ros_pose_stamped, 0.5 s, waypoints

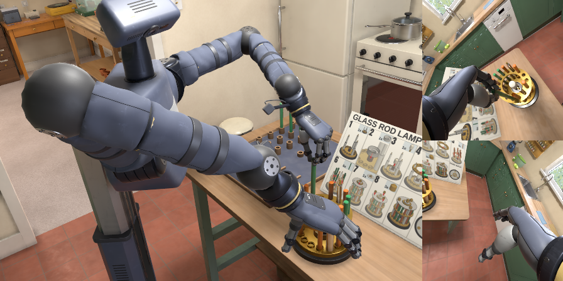R 413 -372 340, 0 0 -100, 100 0 0, 96, tips 15 -12 123, 21 106 124, 4 106 125, -13 107 122, -28 104 102. L 487 40 261, 1 0 -100, -66 75 -1, 5, tips 15 -36 124, 24 -56 125, 6 -56 126, -10 -43 56, -22 -41 51. Base. Camera 287 -917 892, -8 87 -49, 99 3 -11
right_pose: {position: {x: 0.4133, y: -0.3720, z: 0.3401}, orientation: {x: -0.707, y: -0.707, z: 0.000, w: 0.000}}
right_gripper: {position: 0.0960}
right_thumb: {thumb_x: 0.0149, thumb_y: -0.0119, thumb_z: 0.1231}
right_index: {index_x: 0.0211, index_y: 0.1056, index_z: 0.1242}
right_middle: {middle_x: 0.0039, middle_y: 0.1062, middle_z: 0.1253}
right_ring: {ring_x: -0.0126, ring_y: 0.1067, ring_z: 0.1216}
right_little: {little_x: -0.0282, little_y: 0.1044, little_z: 0.1022}
left_pose: {position: {x: 0.4870, y: 0.0395, z: 0.2606}, orientation: {x: -0.354, y: 0.935, z: -0.002, w: 0.003}}
left_gripper: {position: 0.0053}
left_thumb: {thumb_x: 0.0148, thumb_y: -0.0357, thumb_z: 0.1244}
left_index: {index_x: 0.0238, index_y: -0.0560, index_z: 0.1253}
left_middle: {middle_x: 0.0061, middle_y: -0.0560, middle_z: 0.1255}
left_ring: {ring_x: -0.0101, ring_y: -0.0428, ring_z: 0.0557}
left_little: {little_x: -0.0216, little_y: -0.0415, little_z: 0.0507}
base: {forward: 0.0000, left: 0.0000, turn_left: 0.000}

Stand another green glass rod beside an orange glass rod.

right_pose: {position: {x: 0.4134, y: -0.3719, z: 0.3401}, orientation: {x: -0.707, y: -0.707, z: 0.000, w: 0.000}}
left_pose: {position: {x: 0.4874, y: 0.0395, z: 0.2529}, orientation: {x: -0.355, y: 0.935, z: -0.002, w: 0.004}}
left_gripper: {position: 0.0000}
left_thumb: {thumb_x: 0.0168, thumb_y: -0.0447, thumb_z: 0.1214}
left_index: {index_x: 0.0221, index_y: -0.0502, index_z: 0.1230}
left_middle: {middle_x: 0.0058, middle_y: -0.0510, middle_z: 0.1233}
left_ring: {ring_x: -0.0106, ring_y: -0.0424, ring_z: 0.0560}
left_little: {little_x: -0.0209, little_y: -0.0407, little_z: 0.0516}
